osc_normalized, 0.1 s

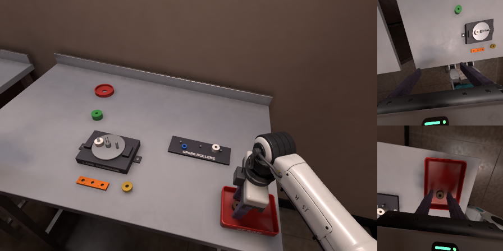R 417 -406 900, 0 0 -100, -100 -1 0, 44. L 381 269 1147, 0 0 -100, 0 -100 0, 128. Base. Camera 126 -269 1470, 69 7 -72, 21 -97 10

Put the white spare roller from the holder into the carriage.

[0.007, 0.005, 0.063, 0.000, 0.000, 0.000, 0.31, 0.000, 0.000, 0.000, 0.000, 0.000, 0.000, -1.00, 0.000, 0.000, 0.000]
